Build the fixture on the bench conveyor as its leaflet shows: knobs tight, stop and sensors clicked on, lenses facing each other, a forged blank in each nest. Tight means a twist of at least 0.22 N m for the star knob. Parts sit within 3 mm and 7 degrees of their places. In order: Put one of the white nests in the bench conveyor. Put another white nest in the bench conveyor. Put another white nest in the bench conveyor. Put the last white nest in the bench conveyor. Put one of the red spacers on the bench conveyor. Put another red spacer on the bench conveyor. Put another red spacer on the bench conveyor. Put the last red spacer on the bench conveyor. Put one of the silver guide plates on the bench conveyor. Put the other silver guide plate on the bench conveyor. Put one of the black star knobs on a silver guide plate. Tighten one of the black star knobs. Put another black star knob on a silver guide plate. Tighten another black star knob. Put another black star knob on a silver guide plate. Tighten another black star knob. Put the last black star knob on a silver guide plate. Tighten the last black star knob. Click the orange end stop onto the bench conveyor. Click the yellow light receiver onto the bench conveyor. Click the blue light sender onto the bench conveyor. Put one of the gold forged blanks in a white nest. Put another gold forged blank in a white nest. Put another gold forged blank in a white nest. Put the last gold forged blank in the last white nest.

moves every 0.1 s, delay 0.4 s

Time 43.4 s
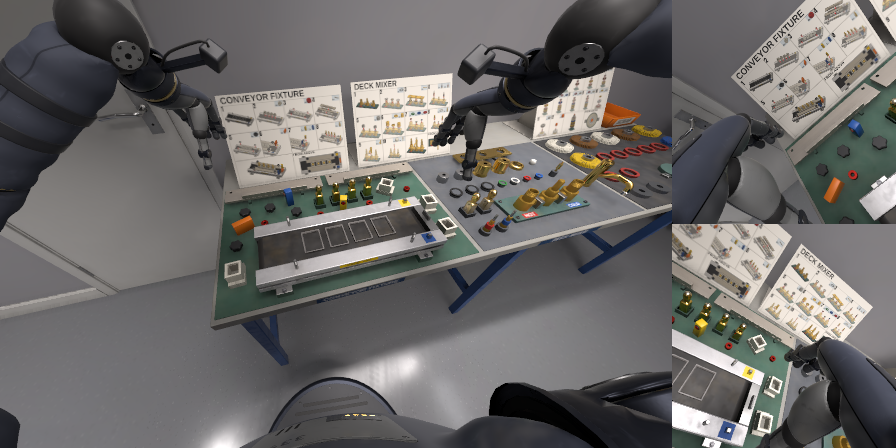C548 R555557345500600500489500599096t515488623i521606624m504606625r487607622l472604602e613499262 L437559358500600500511500401096t515512623i521394624m504394625r487393622l472396602e383549289 E493548

hold
R500497500 L500497500
R500491500e500491500 L500491500e500491500
R500483500e500482500 L500483500e500482500
R500477499e500478500 L500476499e500478500
R500474499e500478499 L500473499e501477501
R500475500e500479499 L500476500e501478500
R500479500e500480500 L500480500e500480500
R500481500e500480500 L500481500e500480500
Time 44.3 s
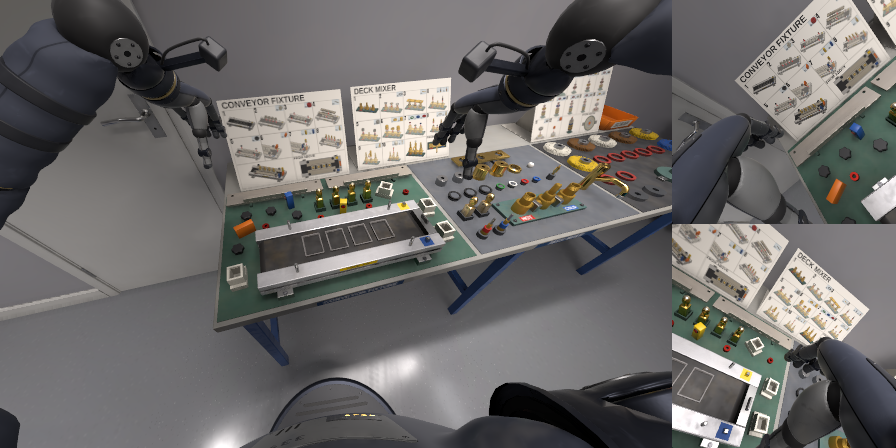C548 R555557345500600500489500599096t515488623i521606624m504606625r487607622l472604602e613499262 L437558358500600500511500401096t515512623i521394624m504394625r487393622l472396602e384548289 E493548

R500484500e500480501 L500484500e499482499
R500491500e500485502 L500491500e498488498
hold
hold
R500500500
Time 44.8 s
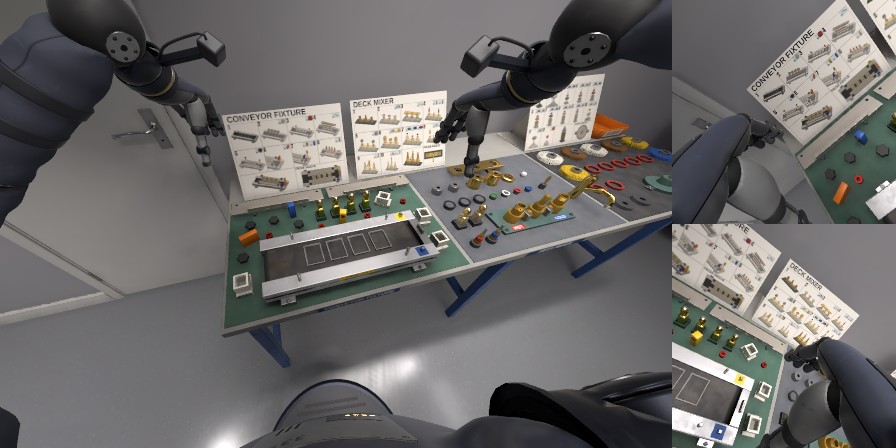C548 R555556345500600500489500599096t515488623i521606624m504606625r487607622l472604602e613499262 L437558358500600500511500401096t515512623i521394624m504394625r487393622l472396602e384548289 E493548

hold
hold
B498500495
B494500484
B488500469
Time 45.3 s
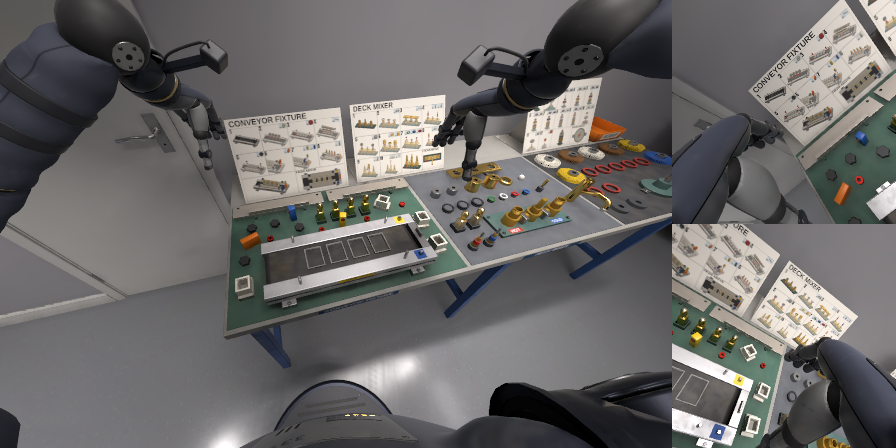C548 R555557345500600500489500599096t515488623i521606624m504606625r487607622l472604602e613499262 L437559358500600500511500401096t515512623i521394624m504394625r487393622l472396602e383549289 E493548

R503499498 B483501455
L503498497 B479501443
R503499497 L503498498 B476501435
B474502431
L500500500 B473502428
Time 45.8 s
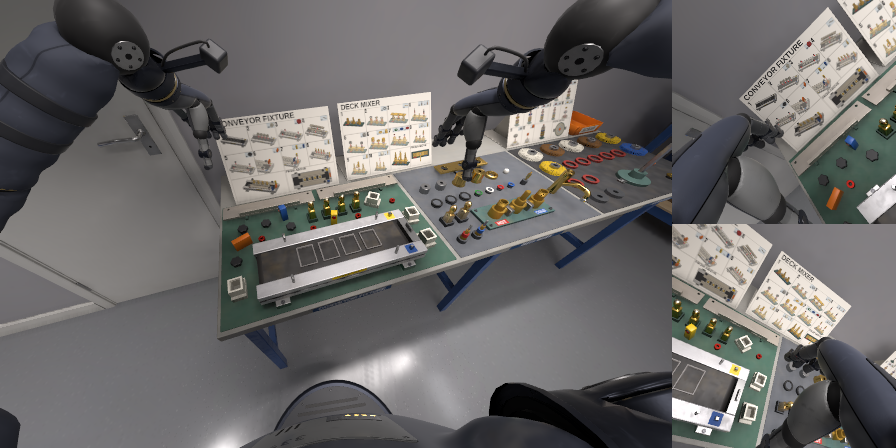C548 R555557345500600500489500599096t515488623i521606624m504606625r487607622l472604602e613499266 L437559358500600500511500401096t515512623i521394624m504394625r487393622l472396602e382549287 E493548

B473502430
B475502435
B478501442
B481501452
L497501501 B486501463
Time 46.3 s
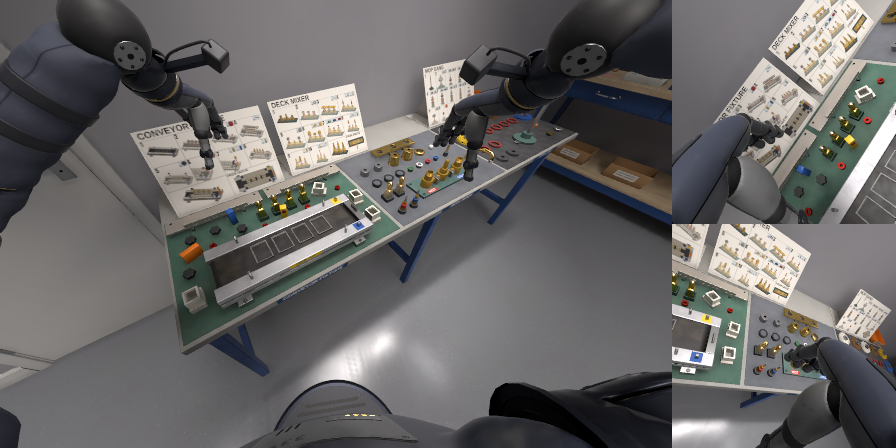C548 R556557345500600500489500599096t515488623i521606624m504606625r487607622l472604602e614499262 L437559358500600500511500401096t515512623i521394624m504394625r487393622l472396602e384549289 E493548

R497500501 B491500477
L498501501 B498500492
R497501502 L497501501 B508500497
R498501503 B521500495
B534500490
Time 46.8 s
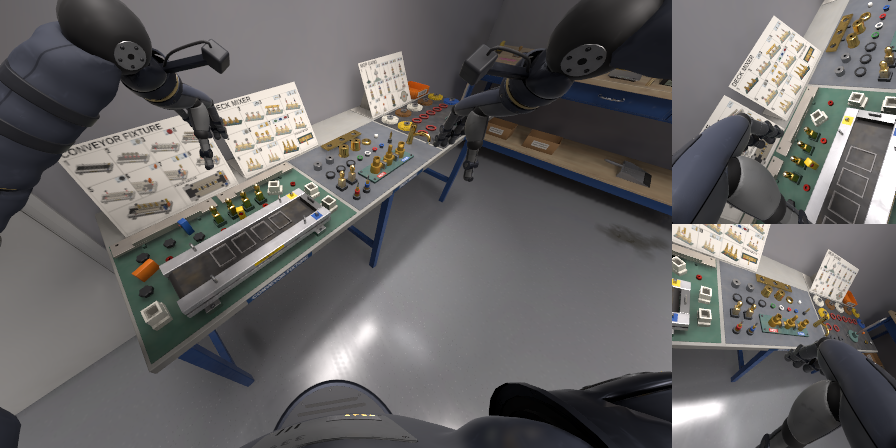C548 R555557345500600500489500599096t515488623i521606624m504606625r487607622l472604602e613499263 L437559358500600500511500401096t515512623i521394624m504394625r487393622l472396602e383549290 E493548

B546500486
B554499484
B559499482
B560499483
B558499484
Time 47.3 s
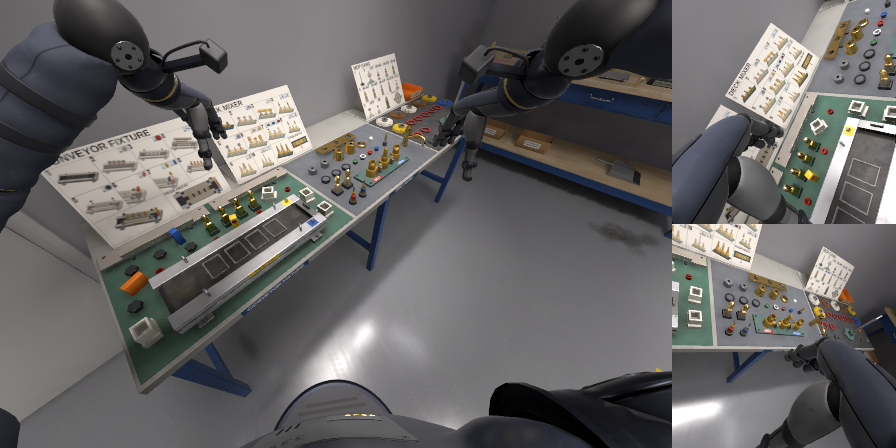C548 R555557345500600501489500599096t515488623i521606624m504606625r487607622l472604602e613499263 L437559358500600500511500401096t515512623i521394624m504394625r487393622l472396602e383549290 E493548

B553499486
B545500488
B533500492
B520500494
B507500499
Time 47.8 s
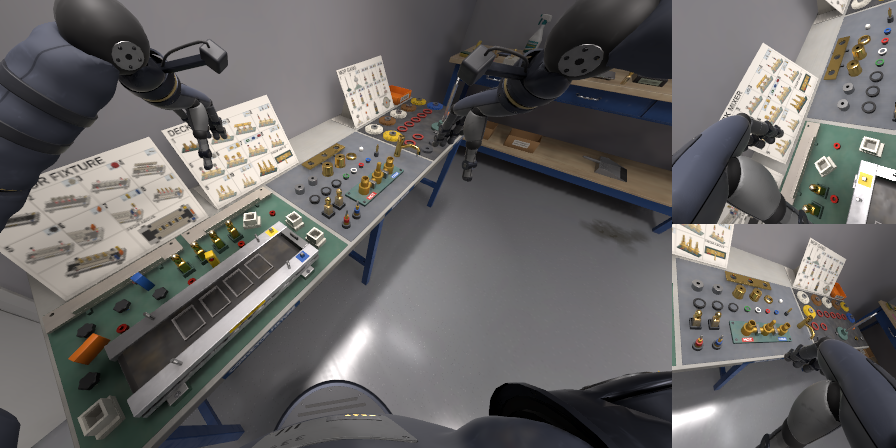C548 R555558345500600500489500599096t515488623i521606624m504606625r487607622l472604602e614499262 L437559358500600500511500401096t515512623i521394624m504394625r487393622l472396602e384549288 E493548

B500500509
B498500522
R498499500 L498500499 B497500536
B496500547
L497501501 B496500557
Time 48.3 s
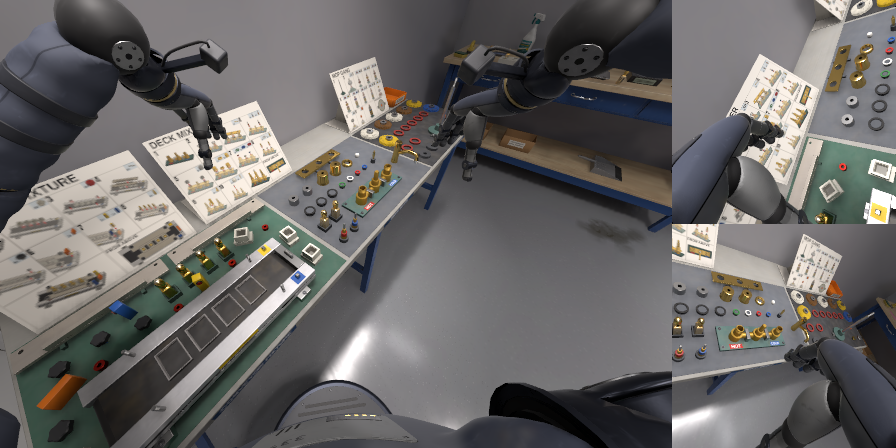C548 R555558345500600500489500599096t515488623i521606624m504606625r487607622l472604602e613499262 L437559358500600500511500401096t515512623i521394624m504394625r487393622l472396602e383549289 E493548

B496500565
R499499498 B495500571
L500499498 B495500573
L499500499 B495500574
B495500573
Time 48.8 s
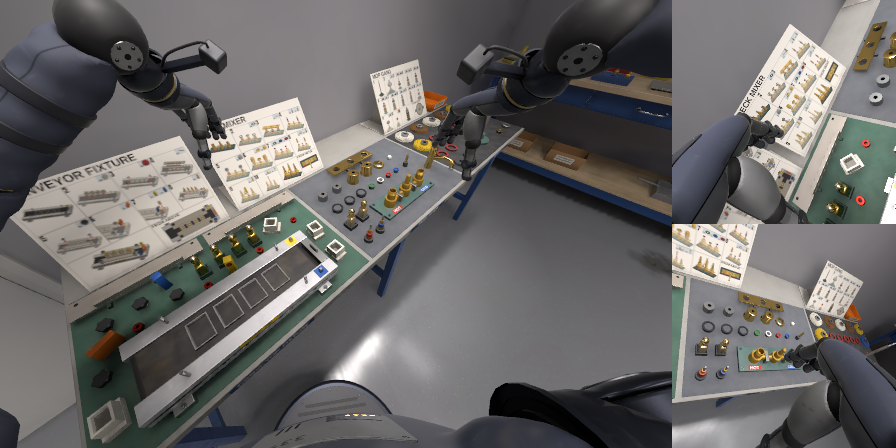C548 R555557345500600500489500599096t515488623i521606624m504606625r487607622l472604602e614499259 L436559358500600500511500401096t515512623i521394624m504394625r487393622l472396602e385549292 E493548

B495500569
B495500563
B496500554
L502500500 B497500544
L502500501 B498500532
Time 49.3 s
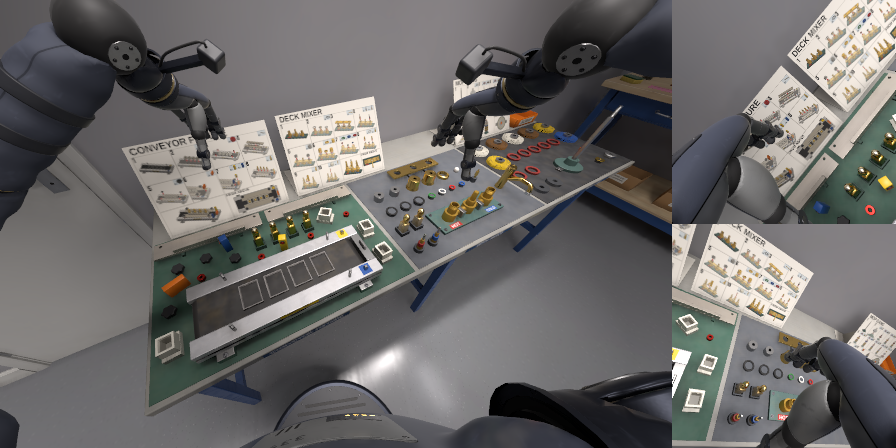C548 R555557345500600500489500599096t515488623i521606624m504606625r487607622l472604602e614499260 L436559357500600500511500401096t515512623i521394624m504394625r487393622l472396602e385549291 E493548

R502500500 L502500501 B499500519
hold
R502500499 L502499500
hold
R501500500
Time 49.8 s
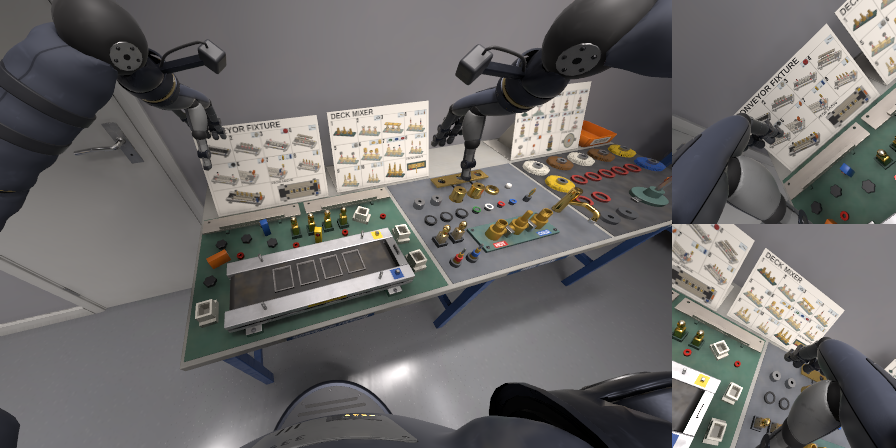C548 R555557345500600500489500599096t515488623i521606624m504606625r487607622l472604602e613499262 L436559358500600500511500401096t515512623i521394624m504394625r487393622l472396602e383549289 E493548

hold
hold
E503501
E515503
E528506
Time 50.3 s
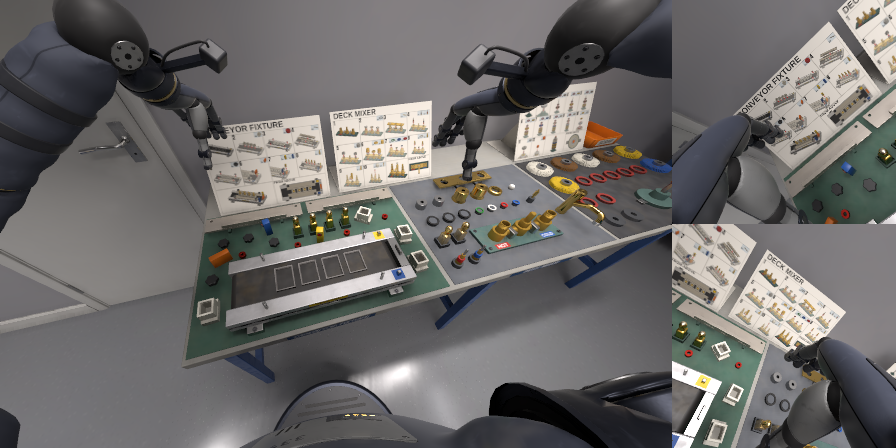C548 R555557345500600500489500599096t515488623i521606624m504606625r487607622l472604602e613499262 L437559358500600500511500401096t515512623i521394624m504394625r487393622l472396602e383549289 E493548

E531507
hold
hold
hold
hold
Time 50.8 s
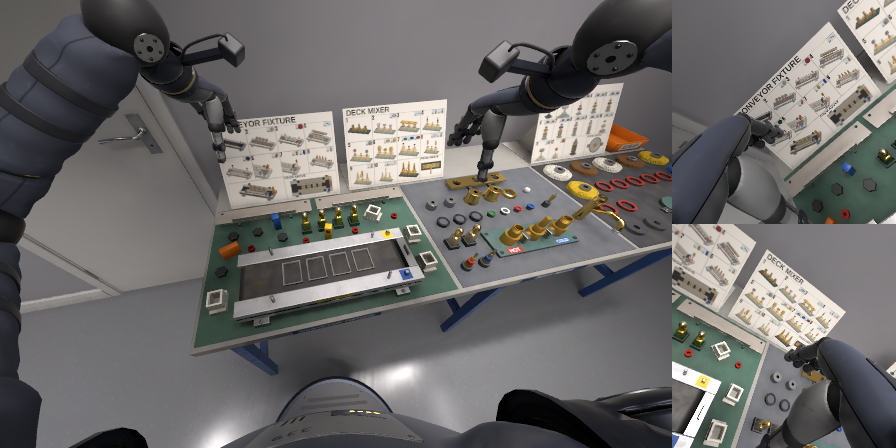C549 R565557340500600500498500600096t515488623i521606624m504606625r487607622l472604602e616499252 L448558363500600500502500400096t515512623i521394624m504394625r487393622l472396602e389549299 E498550

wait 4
Li501500500r500507501l500501501
Li502500500m501500500r500533498l502518507
Lm502500500r501561474l505549500
Li502500500r502554453l507562474
Lr500528451l504542454
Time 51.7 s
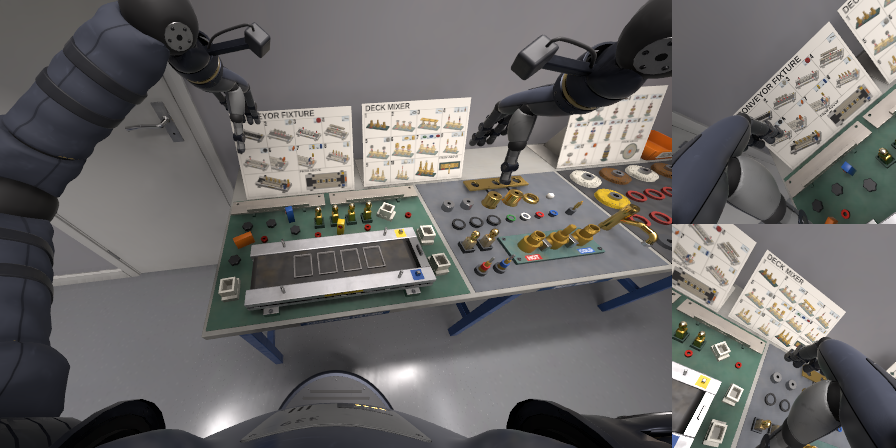C550 R569557337500600500502500600096t515488623i521606624m504606625r487607622l472604602e616498248 L453558365500600500498500400096t515512623i521394624m504394625r488395622l472396602e392548303 E500550

Lr501507474l502515462
Lr501501493l500499482
Lr501500498l500499494
Lr500500498l500499497
Ri501500500r500494501l500499500 Lr500500496l501500498
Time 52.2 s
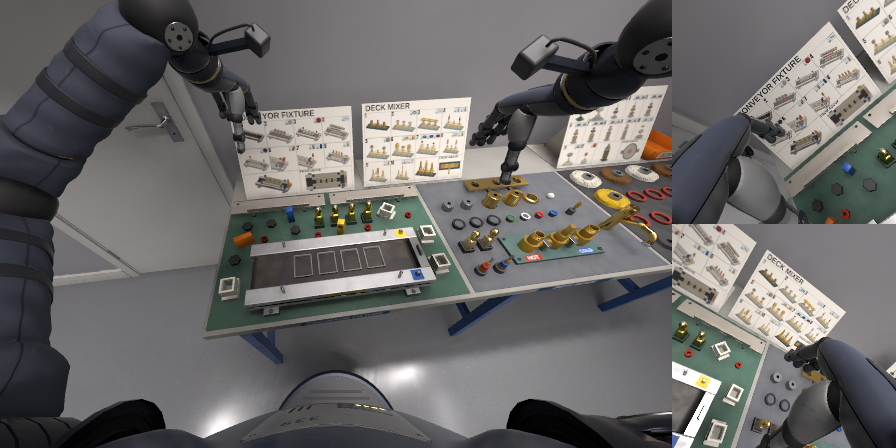C550 R569557337500600500502500600096t515488623i521606624m504606625r487607622l472604602e616498248 L453558365500600500498500400096t515512623i524395624m506394625r490460570l478462564e392548303 E500550

Ri502500500m501500500r500467498l502482507 Lr500500497
Rm502500500r502439474l505451500
Ri502500500m502500500r502446453l507438474
Rr504471452l505458454
Rr502493474l503487462
Rr500499492l501500483
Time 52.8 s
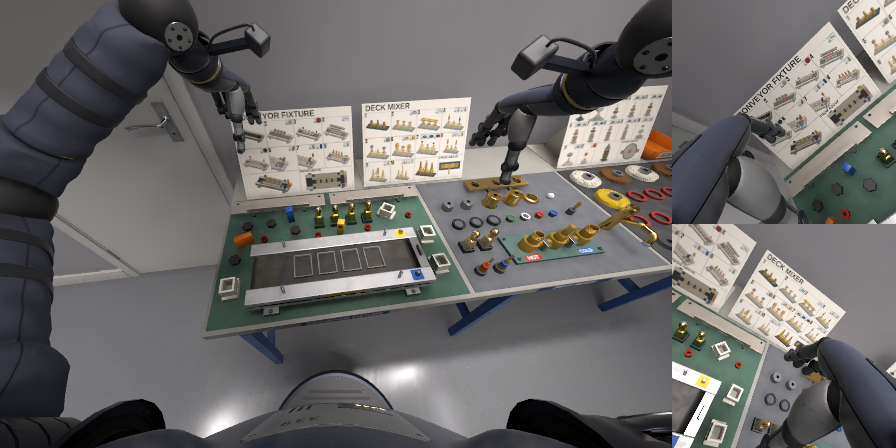C550 R569557337500600500502500600096t515488623i523605624m505606625r487583622l473593607e616498248 L453558365500600500498500400096t515512623i524395624m506394625r490460566l479461560e392548303 E500550

Rr500500495l501500494
Rr500501496l500500496
R504500500l500500498
R510499501501502500500l500500499
R518499501502503500500
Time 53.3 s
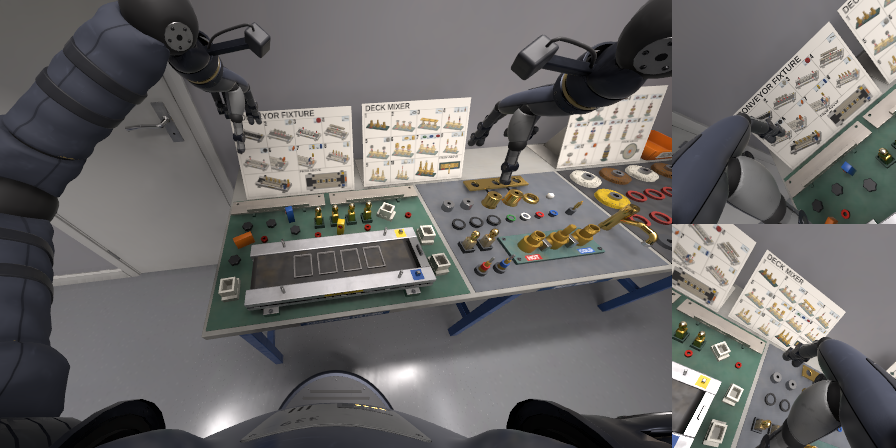C550 R569557337500600500502500600096t515488623i524605624m506606625r490540569l479539562e616498248 L453558365500600500498500400096t515512623i524395624m506394625r490460566l479461560e392548303 E500550

R526499501503504500500
R532501501503505501500e517522488
R537503500503505501500e520528487
R540507500502506501500e520532487
R541512499502507501500e520537488
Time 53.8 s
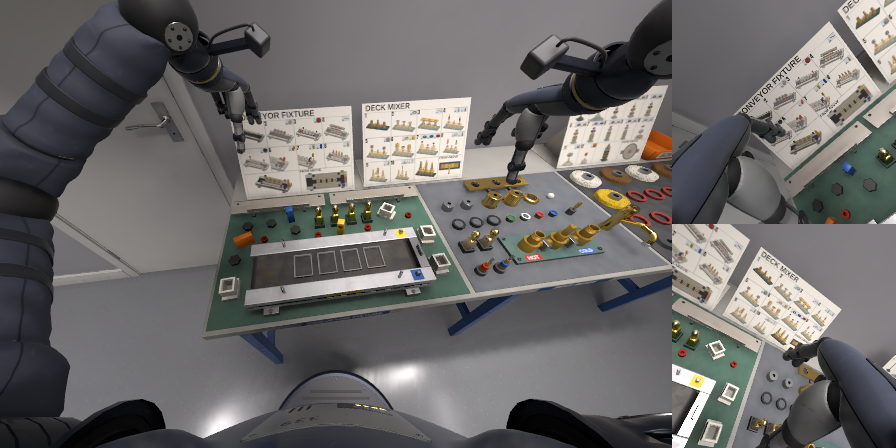C550 R577556338500600503506497600096t515488623i524605624m506606625r490540566l479539560e620502244 L453558365500600500498500400096t515512623i524395624m506394625r490460566l479461560e392548303 E500550

R541518499502506501500e519542489
R538523499501506501500e517547492
R532529500500505501500e514551496
R525534503499503502500e510552502
R517538505498502502500e507555507
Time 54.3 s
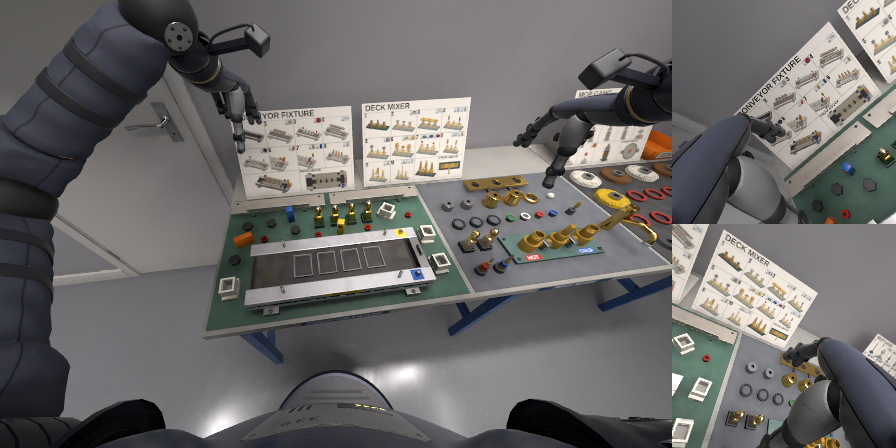C550 R596561337498600507516493598096t515488623i524605624m506606625r490540566l479539560e631522237 L453558365500600500498500400096t515512623i524395624m506394625r490460566l479461560e392548303 E500550

R507541508498501501500e503556512
R497542511498499501500e497555517
R486539514498496501500e492552523
R478537516497495500500e488549527
R471531519498494499500e484544531
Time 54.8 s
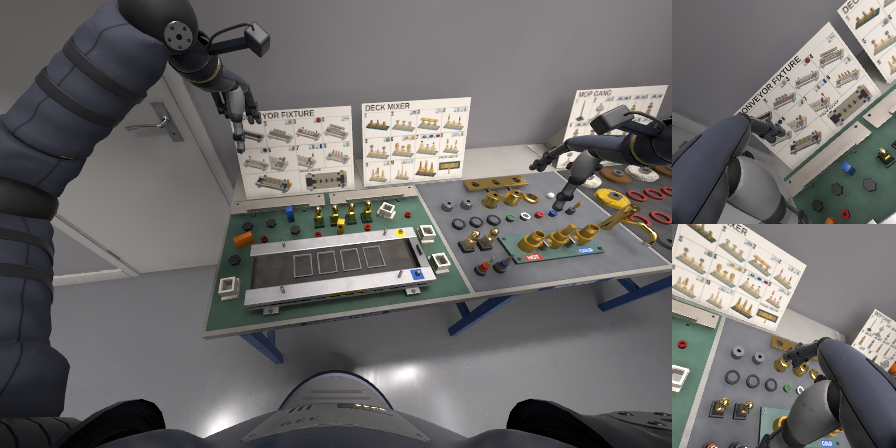C550 R610581339494600506523496597096t515488623i524605624m506606625r490540566l479539560e636552239 L453558365500600500498500400096t515512623i524395624m506394625r490460566l479461560e391548303 E500550

R465526520498493499500e481538533
R462521519499492498500e479532532
R462516517500492498500e479526529
R463512515500493497500e479521528
R465507514500493497500e480516526
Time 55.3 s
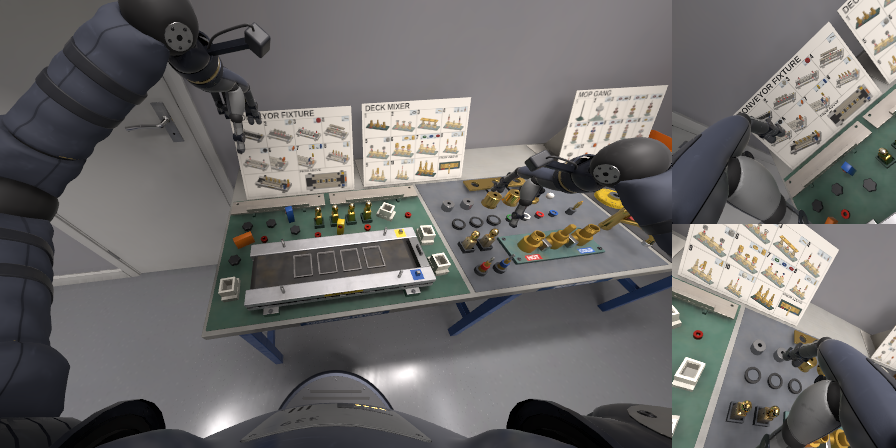C550 R599598348493600501514500599096t515488623i524605624m506606625r490540566l479539560e629577254 L453558365500600500498500400096t515512623i524395624m506394625r490460566l479461560e391548303 E500550

R469504512501494498500e482512522
R475502509501495498500
R482501505500496498500
R490500503
R495500501
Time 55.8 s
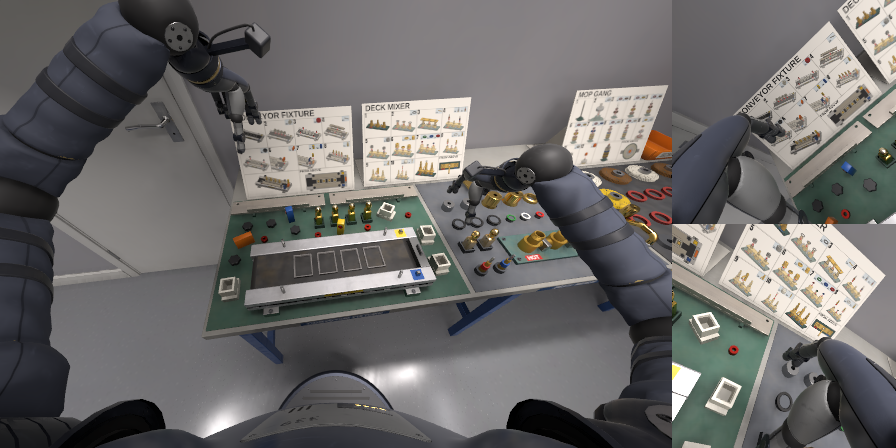C550 R578606357498600500499500600096t515488623i524605624m506606625r490540566l479539560e618588270 L453558365500600500498500400096t515512623i524395624m506394625r490460566l479461560e392548303 E500550

R499500500501500500500
R500500500
hold
Rt500502501i500497501m500498500 Lt500498501i500503501m500502500
R500503500t500510501i500487501m500490500 L499503498500502500500t500490501i500513501m500510500
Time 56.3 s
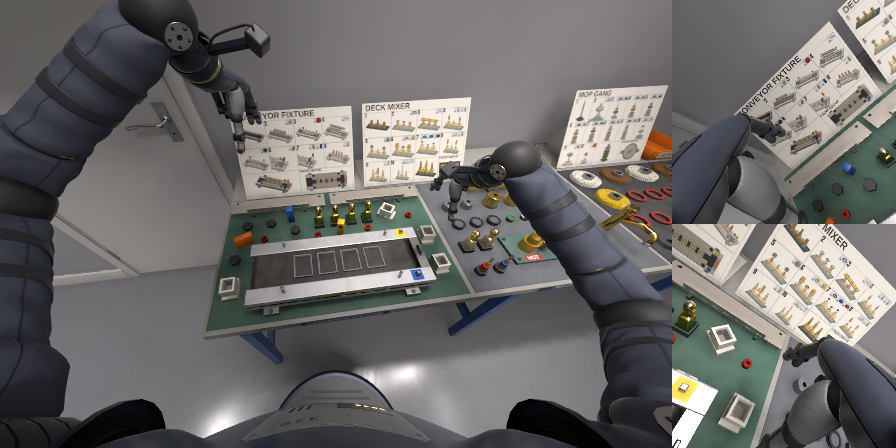C550 R573606359500600500496500600096t515488623i524605624m506606625r490540566l479539560e615590273 L453558365500600500498500400096t515512623i524395624m506394625r490460566l479461560e392548303 E500550

R500507500t500511501i500486501m500488500 L497507495500504500500t500489501i500514501m500512500
R500516499t500513501i500489500m500488500 L494515489500508500500t500487501i500511500m500512500
R499524499t500512500i500490500m500488500 L492524484500513500500t500488500i500510500m500512500
R499531500t500512500i500490500m500488500 L489531480500517500500t500488500i500511500m500512500
R499535500t500502500i500499500m500499500 L487535477500519500500t500493500i500504500m500508500
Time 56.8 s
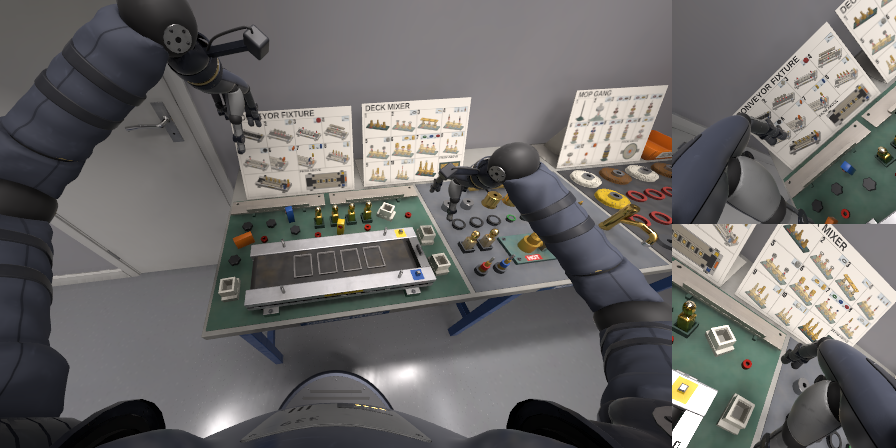C550 R573608359500600500496500600084t515496624i524593626m506598625r490540566l479539560e615590273 L452560364500600500495500400084t515504624i524407626m506403625r490460566l479461560e390549302 E500550

R500535500t500513499i499494499m500494499r500500498l500500498 L487536476500519499500t500489499i499504499m500505499r500499499l500500499
R500531500t500504500i500498500m500496500r500500499l501500500 L487536476500519499500t500497500i500503500m500504500r500499500
R500524500i500497500 L487536475500520500500i500501500m500502500
R500515500r500500501l500500501 L487536475499520500500t501486498i500509499m500509499r500500498l500500499
R500507500 L487536476499520500500t500497500i500502500m500501500r500501500l500500501
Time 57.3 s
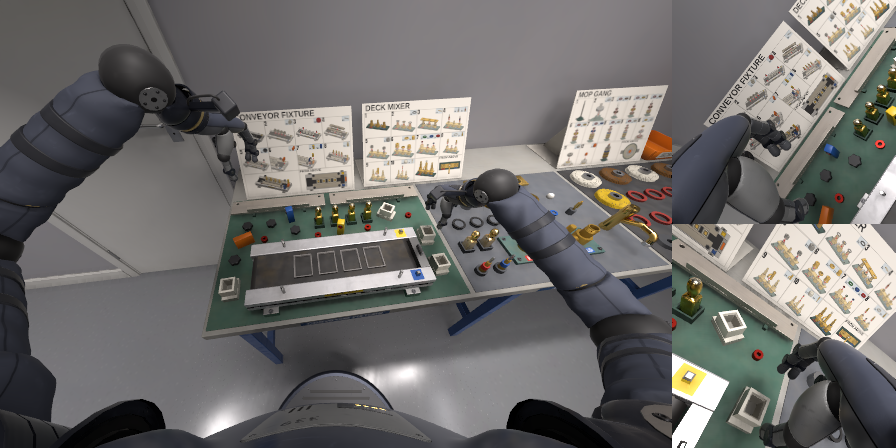C550 R573624359500600500496500600060t515510625i524584626m506586625r490540566l479539559e614596268 L447577353500600500465500406055t515488624i524418625m506418625r490460566l479461560e377560288 E500550

R500503500 L487536476500520500500t500502500i500499500
L487536476500519500500t499508501r500500501l500500501
L487537476500519499500
L487537476500520499500
L487536476500520500500
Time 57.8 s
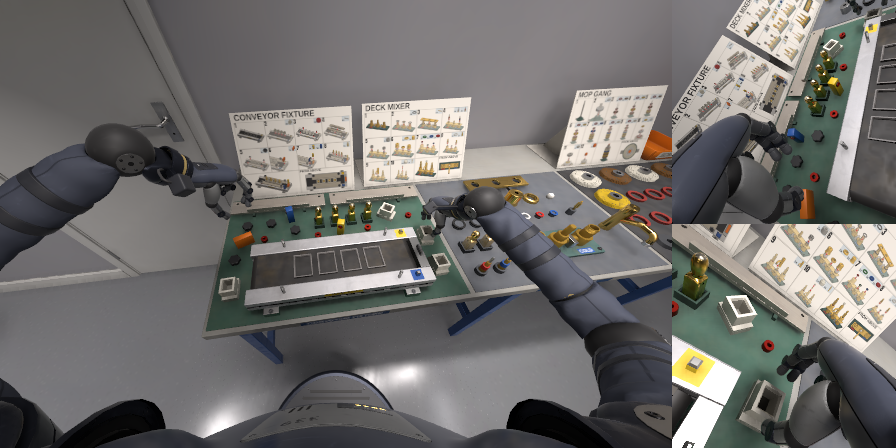C550 R573632360500600500496500600053t515513625i524581626m506581625r490540566l479539560e613598266 L439597339500600500432500426044t515481624i524423625m506422625r490460566l479461560e366563268 E500550

L487536477500520500500
L487536477500520500500
L488534477500519500500
L489531479500517500500
L492524484500513501500
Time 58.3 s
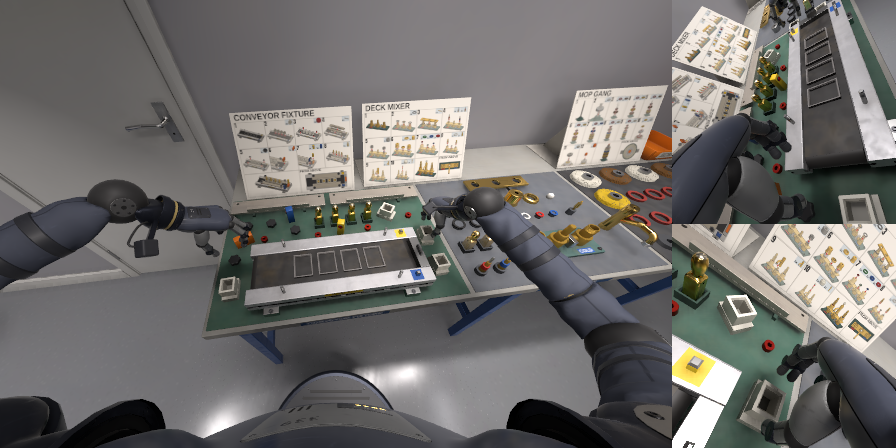C550 R573632360500600500496500600053t515513625i524581626m506581625r490540566l479539560e613598266 L432617326501600500410501456050t515486625i524421625m506421625r490460566l479461560e361562255 E500550

L495515490500508501500
L498507495499504500500
hold
hold
R500503500 L500500500
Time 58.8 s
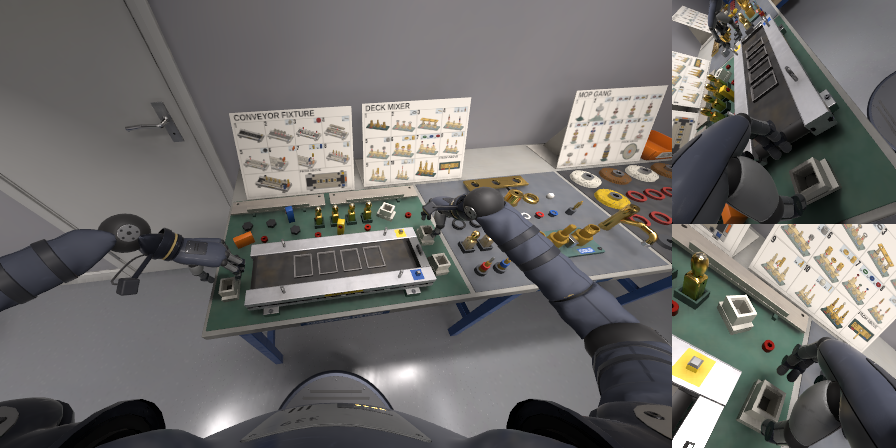C550 R573632360500600500496500600053t515513625i524581626m506581625r490540566l479539560e613598266 L427632317500600500402500483050t515486625i524421625m506421625r490460566l479461560e361562252 E500550

R500507500
R500513499
R500515499
R500513500t500505500i500497500m500497500r500500499l500500499
R500509500t500502500i500498500r499500500l501500500
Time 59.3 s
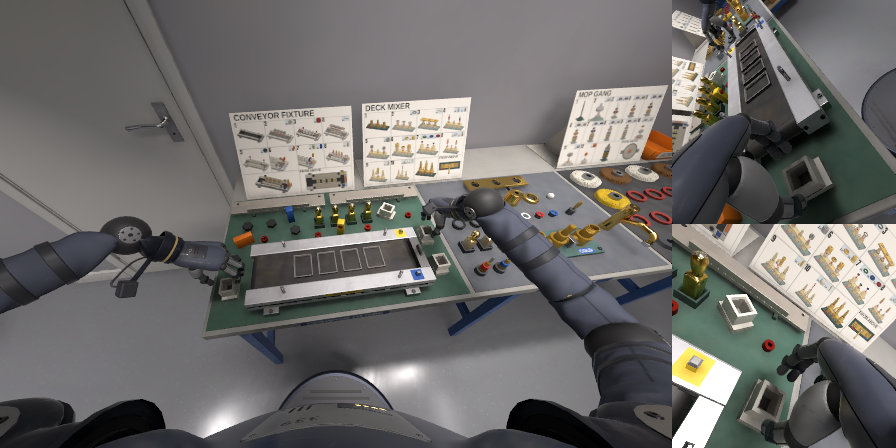C550 R573634360500600500496500600053t515513625i524581626m506581625r490540566l479539560e613599266 L426632316500600500401500483050t515486625i524421625m506421625r490460566l479461560e361563252 E500550

R500505500t500506499i500497499m500497499r500500499l500500499
R500502500t500499500i500499500m500499500r500500501l500500501
Rt500499500
Rt500503500i500497500m500497500
Ri500495500m500495500
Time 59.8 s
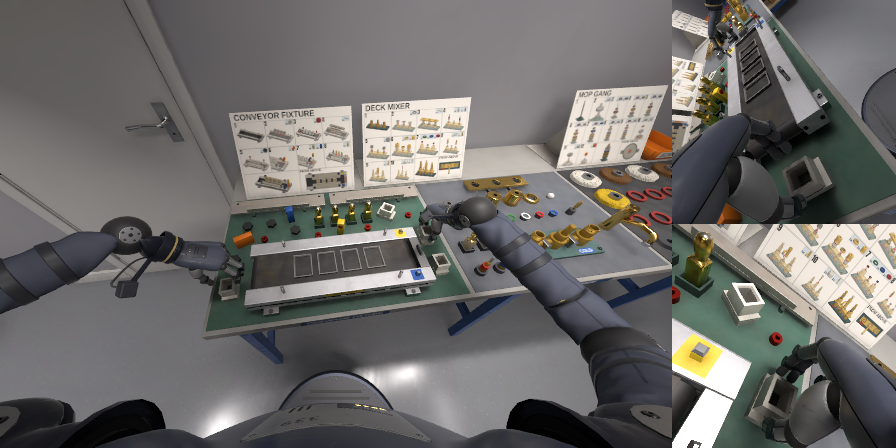C550 R573639360500600500496500600047t515517624i524578625m506578625r490540566l479539559e612601265 L426632316500600500401500483050t515486625i524421625m506421625r490460566l479461560e361563252 E500550

Rt500505500i500495500
Rt500499500i500495500m500495500l500500499
Ri500499500m500498500
R500500500499500501500t500506499i500498499m500498499r500500499
Rt501515498i499496499m500497499r500500497l501500497
R500500500500500500500t501518497i499492499m500493498
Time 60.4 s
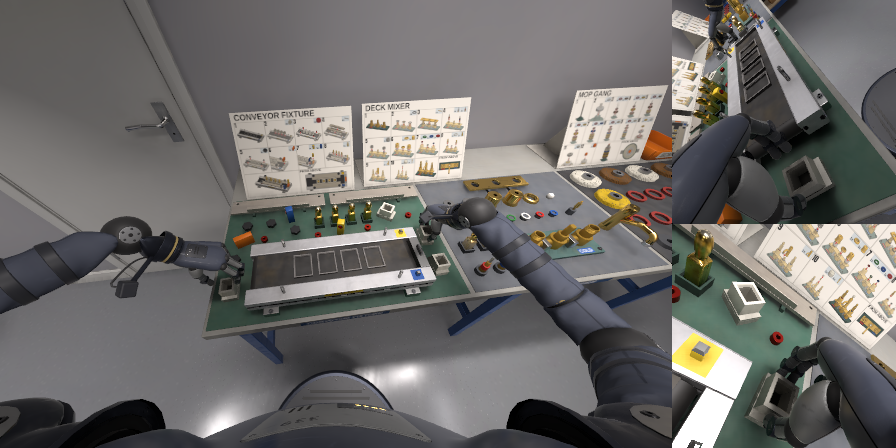C550 R573639360500600500496500600039t515519624i524573626m506573625r490540567l478539560e612601265 L426632316500600500401500483050t515486625i524421625m506421625r490460566l479461560e361563252 E500550

R500498500i499492499m500492498r500500497
R500494500t501516496i499489498m500490497r500500497l501501497
R500487500r500500497
R499475499i499490498r500500497
R497464498m500492498r500500497l500500498
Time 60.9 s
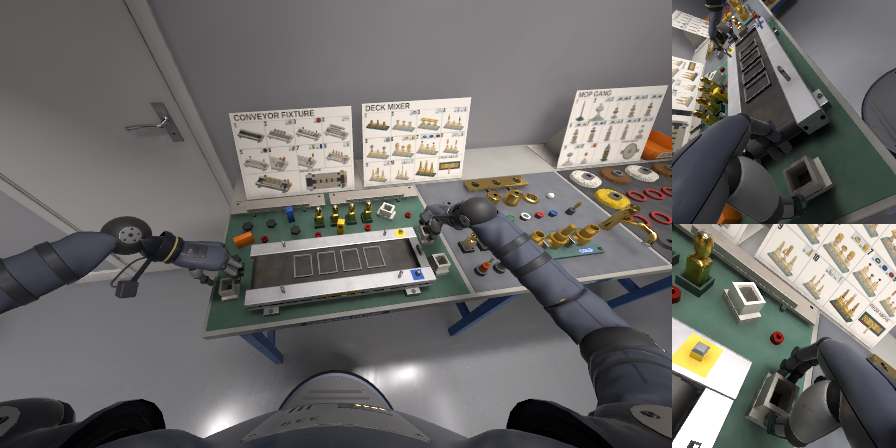C550 R573639359500600500496500600036t515521624i523572625m506572625r490540563l479539557e612601265 L426632316500600500401500483050t515486625i524421625m506421625r490460566l479461560e361563252 E500550

R488458493500499500500
R479457488i499491498r500501497l500500498
R468465481500498500500
R459476476
R455488474499498500500r499501499l500501499
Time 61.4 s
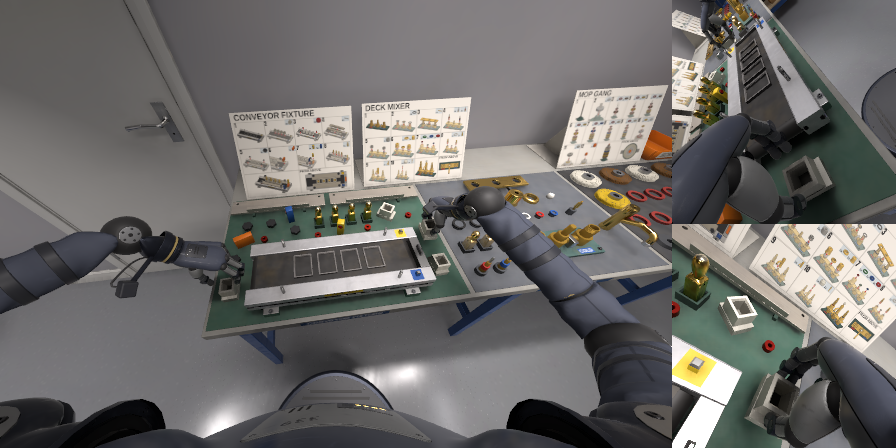C550 R570625358500600500495500600036t515521624i523571625m506572625r491540559l479540553e613597268 L426632316500600500401500483050t515486625i524421625m506421625r490460566l479461560e361563252 E500550

R455496474499497500500
R454502474
R455506474500498500500r500502499l500501500
R458513476500498500500
R463519478499498500500
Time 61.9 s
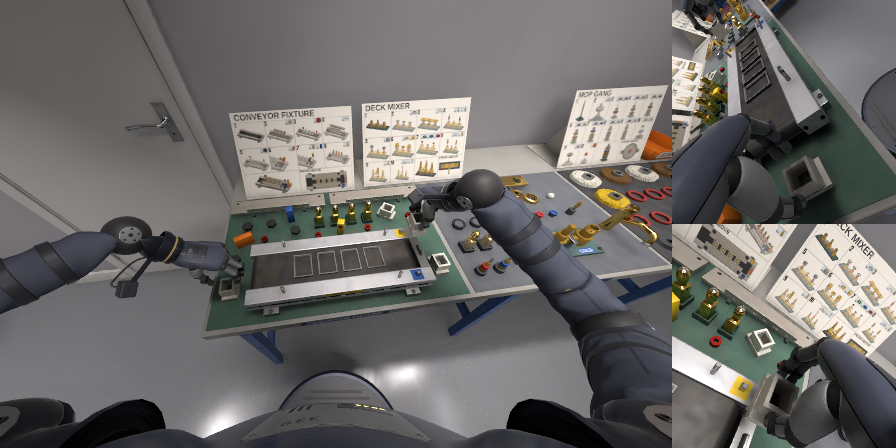C550 R549613346500600500492500600036t515521624i523571625m506572625r490541557l479541551e607599274 L426632316500600500401500483050t515486625i524421625m506421625r490460566l479461560e361563252 E500550

R473517484499498500500
R484512491 L500500500
R493506495
hold
R500499500
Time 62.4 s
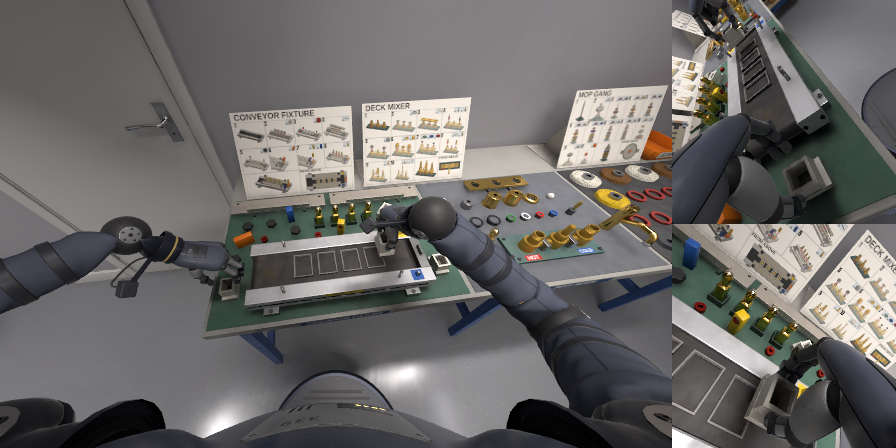C550 R529620335500600499489501599036t515521624i523571625m506572625r490543556l478542551e596607277 L427632316500600500401500483050t515486625i524421625m506421625r490460566l479461560e361563252 E500550

hold
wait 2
R501502501501500501500
R501504501
R500507500501500501500
R500508500
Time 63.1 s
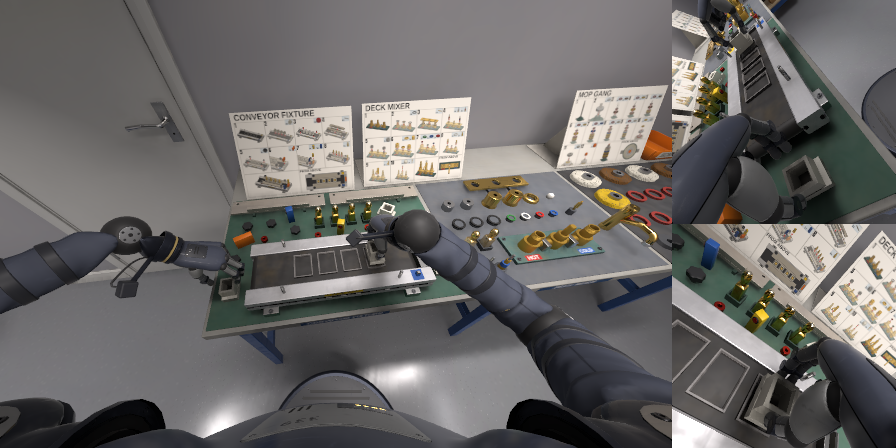C550 R526622333500600499488501599036t515521624i523571625m506572625r490543556l478542551e594609277 L426632316500600500401500483050t515486625i524421625m506421625r490460566l479461560e361563252 E500550

R500507500
R500505500
hold
hold
Rt500513498i500494499m499494498 L500504500
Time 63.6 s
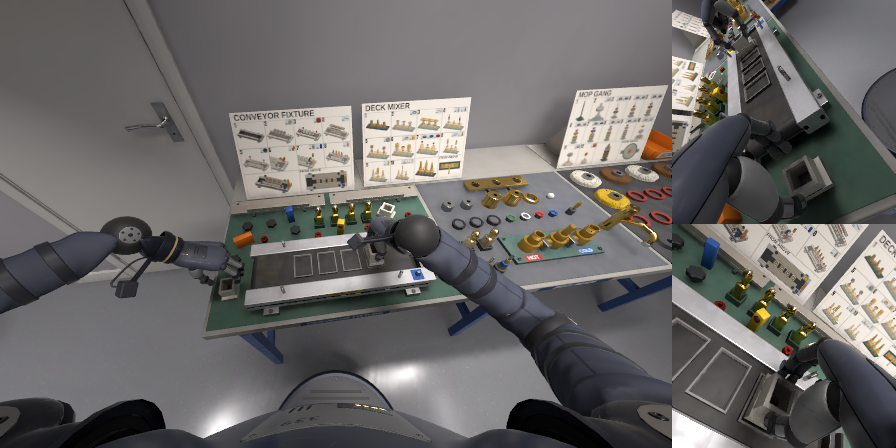C550 R526625334499600501488499599036t515521624i523571625m506572625r490543556l478542551e595610274 L426632316500600500401500483050t515486625i524421625m506421625r490460566l479461560e361563252 E500550

Rt500504500i500498500m500498500 L500508500
R500500500t500499500i500501500m500501500 L500512500500501500500
Rt500498500i500502500m500502500 L501515500t500498500e501503504
Rt500497500i500503500m500503500 L501514499t500493499i500502500m500502500l500500499
R500499500t500496500i500504500m500504500 L500509500501500501500t500495500i500503500m500503500l501500500
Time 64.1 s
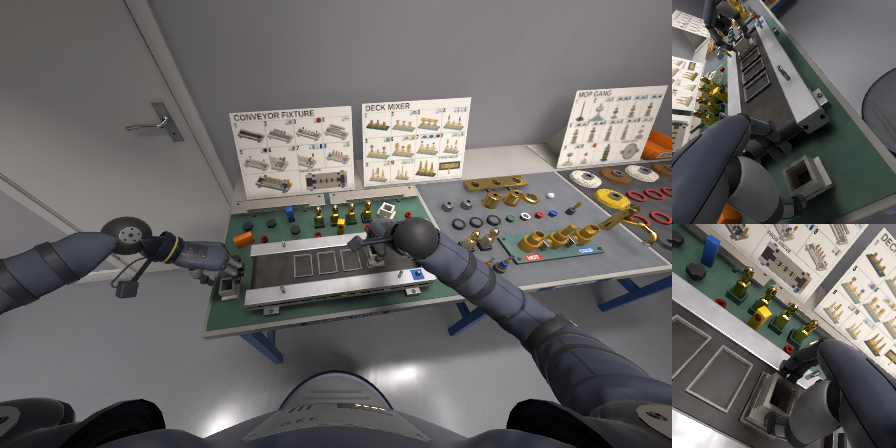C550 R526626334498600501488499599037t515520624i524572626m506572625r490543556l478542551e596610274 L426634316500600500401500483050t515486625i524421625m506421625r490460566l479461560e361563252 E500550

R500494499t500496500i500505500m500505500r500498503l501498502e501496504 L500505499t500495500i500505500m500505500
R501487499t500498500r500497504l501497503 Lt500497500i500505500m500504500
R507475500t500498500i500504500m500504500r500499505l500498505 Lt500496500i500505500m500505500
R514465500t500498500r500499503 Lt500501500i500505500m500504500
R522461501l500500503 Li500505500m500504500
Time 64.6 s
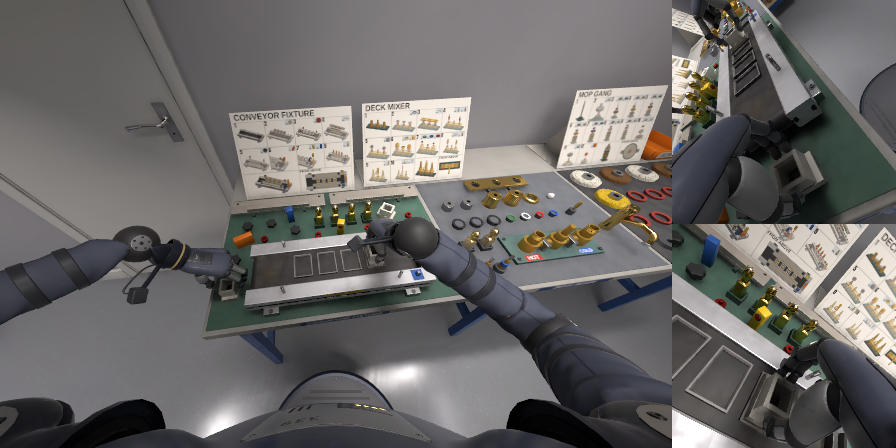C550 R526626334499600501488499599045t515516624i524576626m506576625r490543556l478542551e596609275 L426640316500600500401500484042t515481624i524423625m506423625r490460566l479461560e361565254 E500550

R529464500499499499500r500500502 Lt500497500i500501500m500501500
R533475499r500500502l501500502 Lt501488498i500502499m500502499r500500498l500500498
R534487500500499500500r500500502 Lt502481496i499505499m500505498r500500497
R534500500500499500500r500500502l500500502 Lt501482496i499507499m500507498l500500497
R535511500r500500502 L500499500t501483496i499509498m500509497r500500497
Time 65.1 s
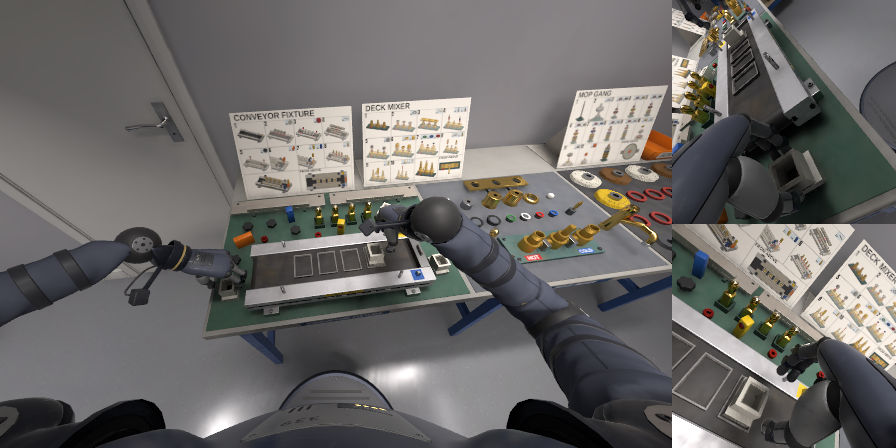C550 R535608333499600501487499599053t515513624i524581626m506581625r490540562l478539557e601602279 L427640316500600500401500484036t515480625i524430626m506429625r490460566l479461560e361565254 E500550

R535523500500499499500r500500502l500500501 L500494500i499510498r500500497l501500498
R534531500 L501487500r500500497l501500498
R534536500500499500500 L501477500r500500497l500500498
R534537499500499500500 L503468501
R533535499 L512467503r500499497l500500498
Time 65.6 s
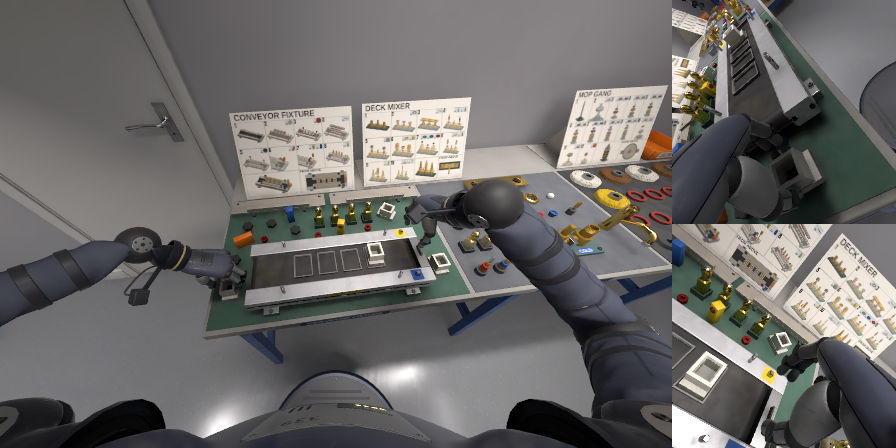C550 R552608333499600501486499599053t515513624i524581626m506581625r490540565l478539559e615596264 L426640316500600500401500484033t515477624i524429625m506428625r490460562l479461556e361565253 E500550

R529532500500499499500 L522473505
R521523501 L534484508500501499500
R513514501 L543493511r499499499l500499499
R505507500 L548497512500502500500
L550499511
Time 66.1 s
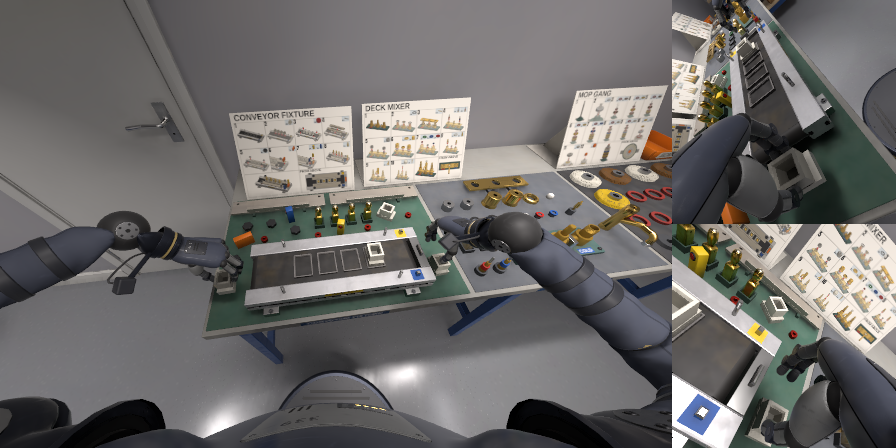C550 R570627333500600500484500599053t515513624i524581626m506581625r490540566l479539560e625591246 L430625317499600501401500484033t515477624i524429625m506429625r491460558l479460553e361562255 E500550

L550499511500501500500m500508498r500499499l500499499e524519541
L549499512500501500500
L545499511
L540500509500501500500
L529500506
